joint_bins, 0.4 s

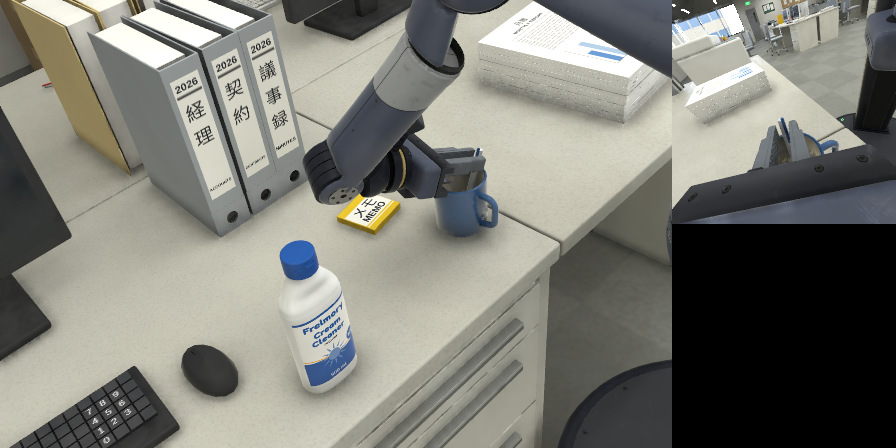R joints 13 71 69 -40 101 -26, 395 -220 110, -81 -47 -34, -50 87 0, 17. Torso joints 480. Camera 438 601 706, 16 -75 -64, -98 -7 -17

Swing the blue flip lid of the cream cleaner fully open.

127 126 126 129 131 126 39 128
